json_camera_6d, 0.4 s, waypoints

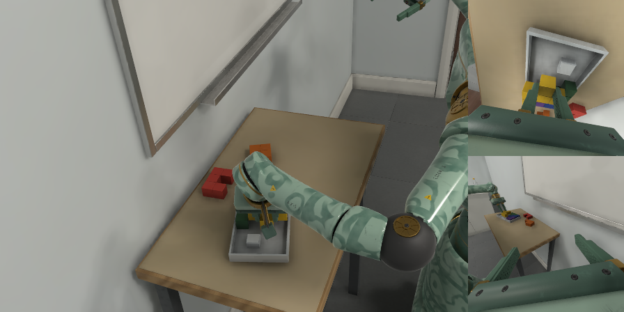R 461 -451 1502, -83 54 -11, -50 -67 55, 110. L 73 135 1119, 14 47 87, -99 1 16, 28. Base. Camera 1600, -11 -80 -59
{"right": {"position": [0.461, -0.451, 1.502], "rotation": [-0.226, -0.512, -0.829, -0.504, -0.667, 0.549], "gripper": 0.110}, "left": {"position": [0.073, 0.135, 1.119], "rotation": [-0.061, 0.885, -0.461, -0.988, 0.013, 0.157], "gripper": 0.028}, "base": [0.000, 0.000, 0.000]}

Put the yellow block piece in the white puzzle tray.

{"right": {"position": [0.461, -0.451, 1.502], "rotation": [-0.225, -0.512, -0.829, -0.504, -0.667, 0.548], "gripper": 0.110}, "left": {"position": [0.073, 0.142, 1.125], "rotation": [-0.055, 0.885, -0.463, -0.988, 0.019, 0.155], "gripper": 0.000}, "base": [0.000, 0.000, 0.000]}
